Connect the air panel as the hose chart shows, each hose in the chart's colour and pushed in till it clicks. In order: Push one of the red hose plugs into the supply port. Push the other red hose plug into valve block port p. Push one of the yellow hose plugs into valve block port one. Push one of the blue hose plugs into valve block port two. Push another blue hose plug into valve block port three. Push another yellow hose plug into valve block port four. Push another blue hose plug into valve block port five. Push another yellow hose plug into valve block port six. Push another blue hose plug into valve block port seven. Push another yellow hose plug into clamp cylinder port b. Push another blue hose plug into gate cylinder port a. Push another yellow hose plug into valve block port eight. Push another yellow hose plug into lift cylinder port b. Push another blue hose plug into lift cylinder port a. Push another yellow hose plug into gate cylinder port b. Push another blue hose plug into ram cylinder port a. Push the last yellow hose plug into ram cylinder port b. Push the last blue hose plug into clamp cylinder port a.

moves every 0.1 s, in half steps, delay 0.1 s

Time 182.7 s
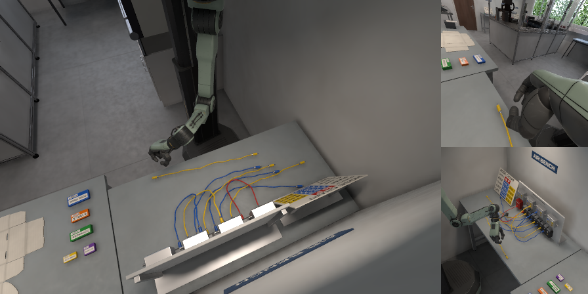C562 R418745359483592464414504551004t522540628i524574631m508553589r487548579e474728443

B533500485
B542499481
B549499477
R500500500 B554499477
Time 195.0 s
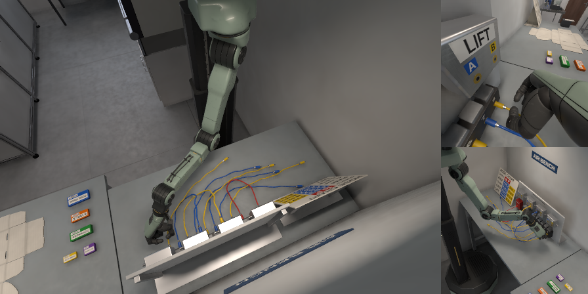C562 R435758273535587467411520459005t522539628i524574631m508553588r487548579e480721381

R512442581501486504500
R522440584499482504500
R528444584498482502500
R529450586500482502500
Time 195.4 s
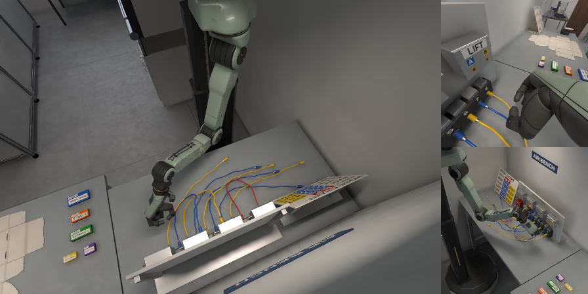C562 R437745291535588469415516450005t522539628i524574631m508553589r487548580e483727392

R529456590501482504500
R530468594499482504500
R533482598498482502500
R532506596500484502500
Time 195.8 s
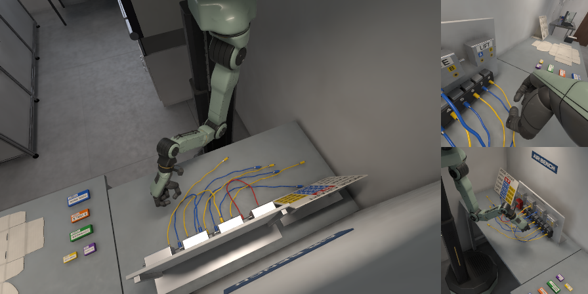C562 R444737312535589472421512440005t522539628i524574631m508553589r487548580e488731404

R530526596500484502500
R530538594500482502500
R530542592499480504500
R530542592499482504500
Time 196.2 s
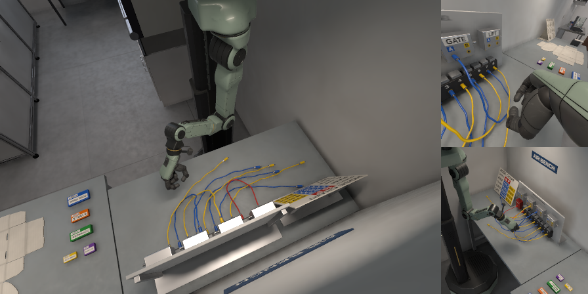C562 R450743333536590475429509430005t522539628i524574631m508553589r487548580e500734420

R530542592499484504500
R530544592499484504500
R529540586501484504500
R519524552500490502500
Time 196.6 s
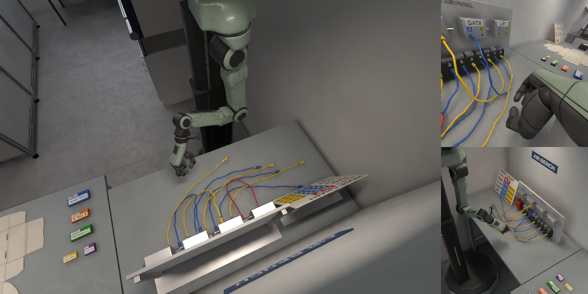C562 R457752354535591478438505422005t522539628i524574631m508553589r487548580e517733434

R507508515
hold
hold
hold
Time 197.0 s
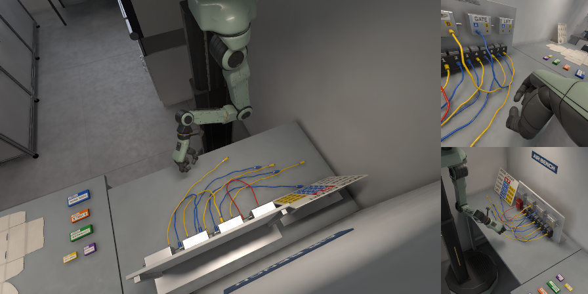C562 R458754358535591479440505420005t522539628i524574631m508553589r487548580e524732435

R500500500
R500502502
hold
hold
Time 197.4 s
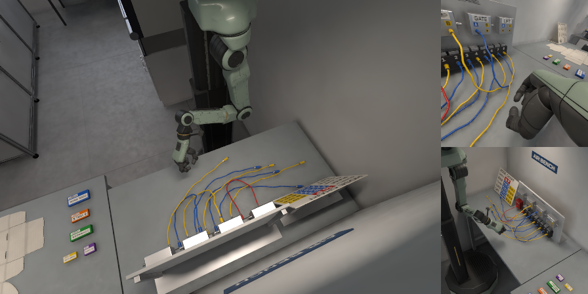C562 R458754358535591479440505420005t522539628i524574631m508553589r487548580e523732435

hold
hold
B500500502
B500500508
B500500517
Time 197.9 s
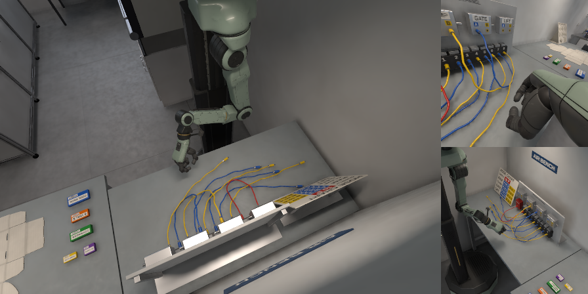C562 R459754358536591479440505420005t522539628i524574631m508553589r487548580e524732435

B500500527
B500500535
B500500542
B500500548
